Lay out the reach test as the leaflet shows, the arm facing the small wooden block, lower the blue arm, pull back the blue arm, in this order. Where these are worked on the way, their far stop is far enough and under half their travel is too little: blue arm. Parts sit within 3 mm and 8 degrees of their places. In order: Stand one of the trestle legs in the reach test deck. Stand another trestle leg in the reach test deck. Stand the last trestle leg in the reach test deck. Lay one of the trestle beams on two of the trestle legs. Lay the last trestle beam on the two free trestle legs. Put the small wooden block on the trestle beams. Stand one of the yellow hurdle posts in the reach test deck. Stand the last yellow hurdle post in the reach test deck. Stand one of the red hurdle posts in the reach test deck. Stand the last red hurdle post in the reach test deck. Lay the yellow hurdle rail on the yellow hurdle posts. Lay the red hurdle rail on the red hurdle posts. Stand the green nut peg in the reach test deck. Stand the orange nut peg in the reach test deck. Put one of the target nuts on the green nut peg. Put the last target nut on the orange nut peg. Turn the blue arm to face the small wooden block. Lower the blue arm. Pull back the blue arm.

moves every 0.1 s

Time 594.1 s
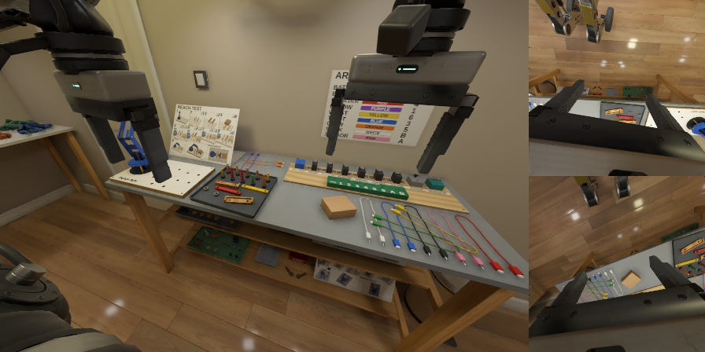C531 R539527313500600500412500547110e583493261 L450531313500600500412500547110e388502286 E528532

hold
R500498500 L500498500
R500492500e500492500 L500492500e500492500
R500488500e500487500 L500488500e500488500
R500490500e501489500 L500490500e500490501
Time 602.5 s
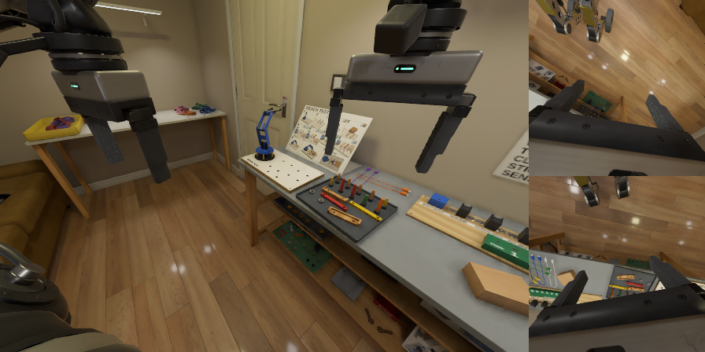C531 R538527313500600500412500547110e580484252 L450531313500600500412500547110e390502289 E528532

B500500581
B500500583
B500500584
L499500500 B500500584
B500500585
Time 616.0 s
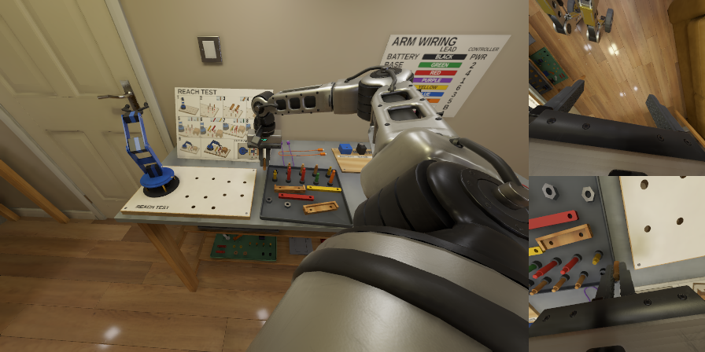C539 R499594386500600501400500505010e556522347 L408528204500600500434500425110e420499138 E452540

R459494468
R460495466
R461496465e473491504
R462498469
R465499474
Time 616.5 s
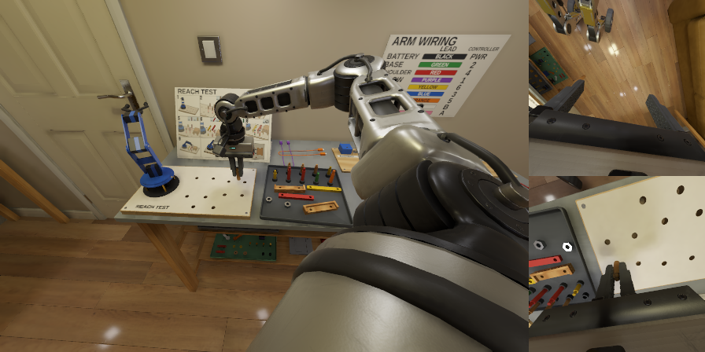C539 R475591367500600501400500505010e542518349 L408528204500600500434500425110e420499138 E452540

R472503480
R479507487
R488510494
R496510499
R500508501
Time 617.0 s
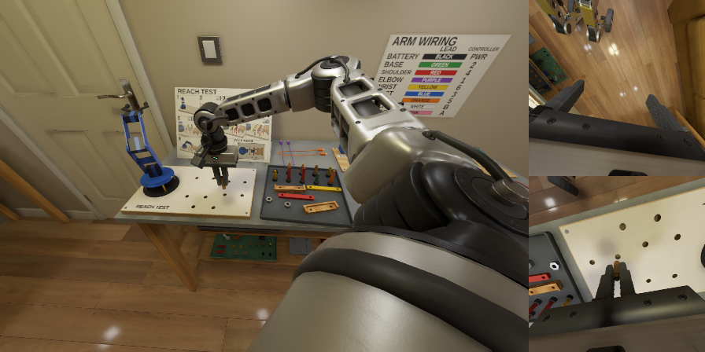C539 R465595360500600500400500505010e533519350 L408528204500600500434500425110e420499138 E452540

R500506501500500500500
R499504500
R500503500
R500502501
hold
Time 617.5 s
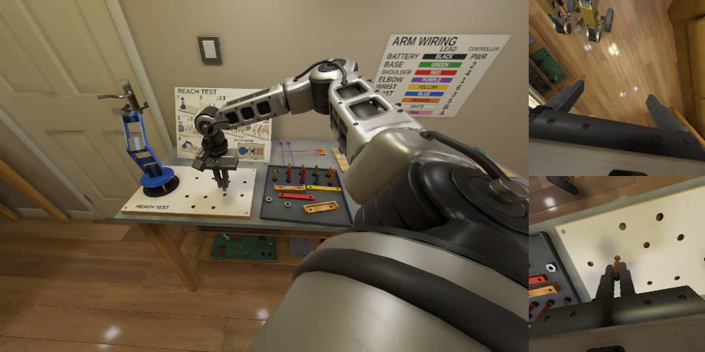C539 R465597361500600500400500505010e533520350 L408528204500600500434500425110e420499138 E452540

hold
hold
R499503498
R498507496
R498508497
R499507500
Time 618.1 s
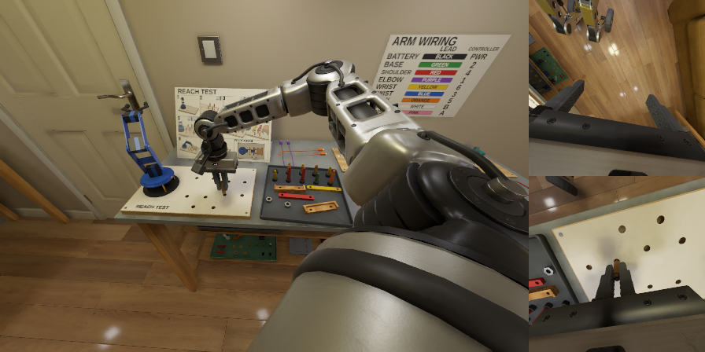C539 R464599359500600500400500505010e532520350 L408528204500600500434500425110e420499138 E452540

R500508501
R500510500
R500511500
R499512500
R499508500
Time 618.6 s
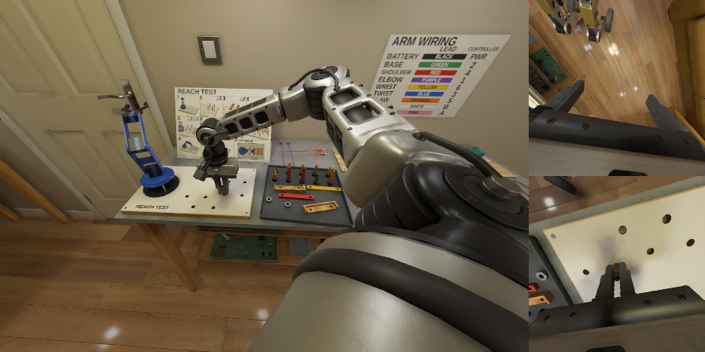C539 R464604360500600500400500505010e530523350 L408528204500600500434500425110e420499138 E452540

hold
hold
hold
R499501500500500500522
hold
hold
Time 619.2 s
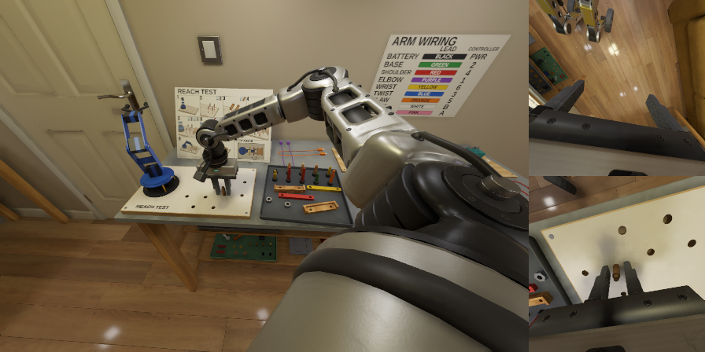C539 R464605360501600500400501505025e530523350 L408528204500600500434500425110e420499138 E452540

hold
R500493500
R500483500e504490499
R500471500e507484498
R501461500
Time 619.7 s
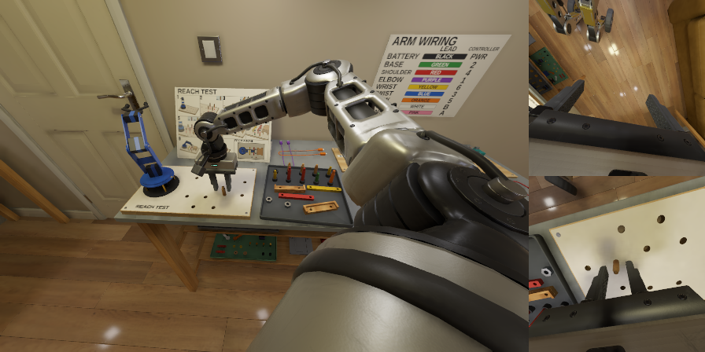C539 R464600360500600500400500505032e531519350 L408528204500600500434500425110e420499138 E452540

R509461504
R522469511
R534480517
R542491523
R544499526
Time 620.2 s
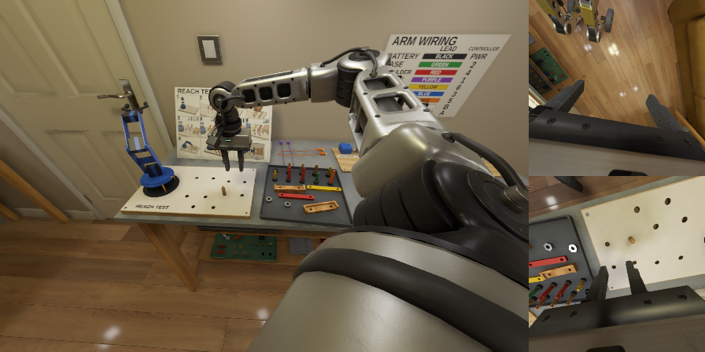C539 R477583367500600500400500505032e546516348 L408528204500600500434500425110e420499138 E452540

R544503526
R544504526e531506492
R544504527500500500500
R544505527
R546509526
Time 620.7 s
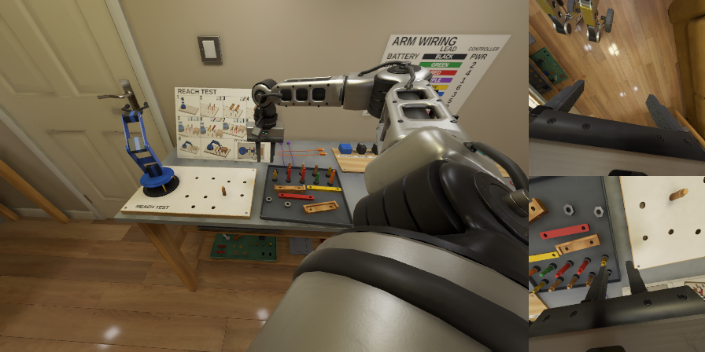C539 R502585381500600500400500505032e563522344 L408528204500600500434500425110e420499138 E452540

R544512524
R541513523
R534513519
R526513514
R516511508
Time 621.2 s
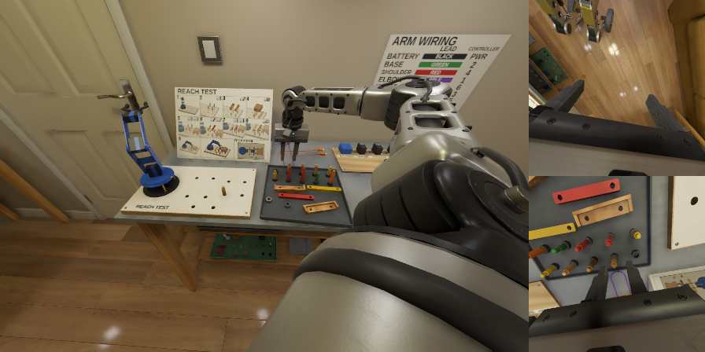C539 R522592392500600500400500505032e571526341 L408528204500600500434500425110e420499138 E452540

R506507503
R500504500
hold
hold
hold
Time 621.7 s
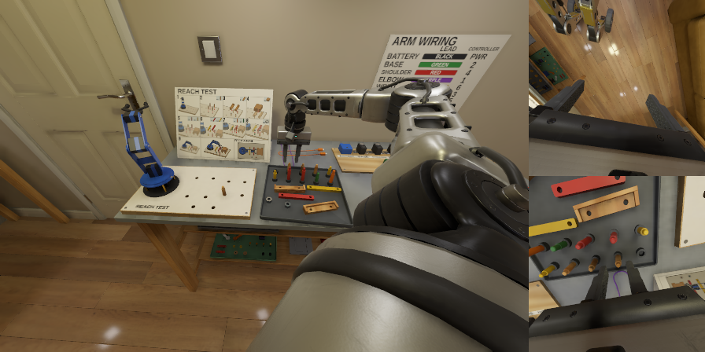C539 R523595393500600500400500505032e571527341 L408528204500600500434500425110e420499138 E452540

R499511500
R498522499
R498523499
R498517500
R499509500
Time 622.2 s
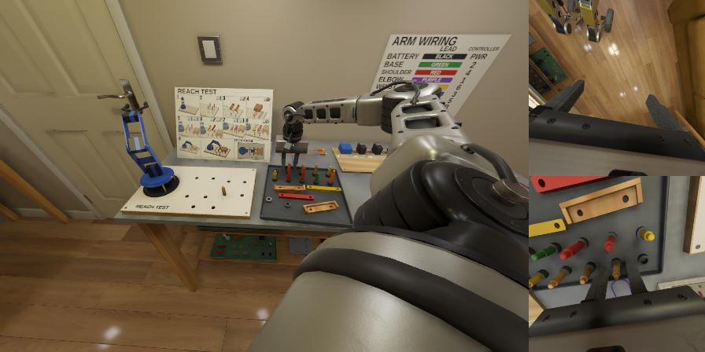C539 R523604393500600500400500505032e569528342 L408528204500600500434500425110e420499138 E452540

hold
hold
R500500500500500500468
hold
R499500500
hold
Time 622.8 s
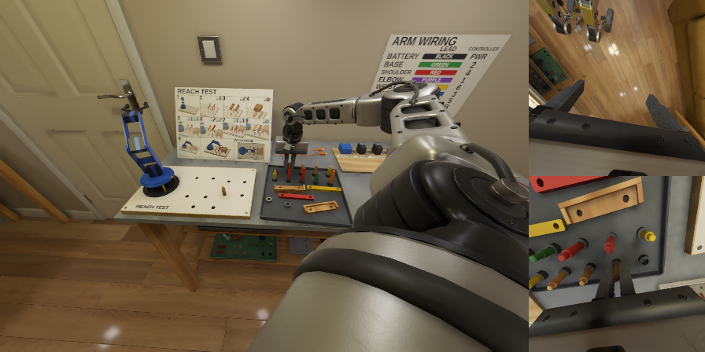C539 R522604393500600500400500505010e569528342 L408528204500600500434500425110e420499138 E452540

hold
hold
R499496500
R499492500
R500487499
R498484498
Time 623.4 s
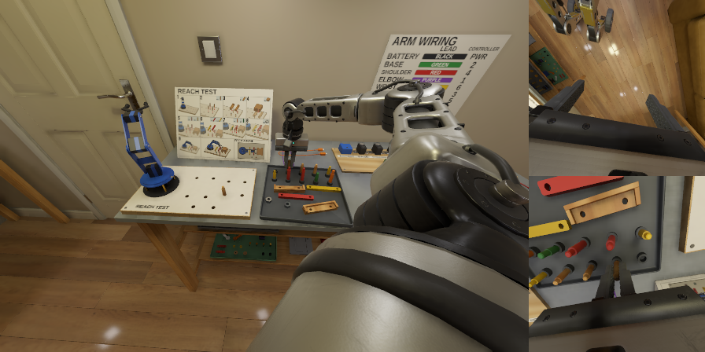C539 R522600393500600500400500505010e570527341 L408528204500600500434500425110e420499138 E452540

R484484495
R467484492
R455486488
R449489486
R447493485
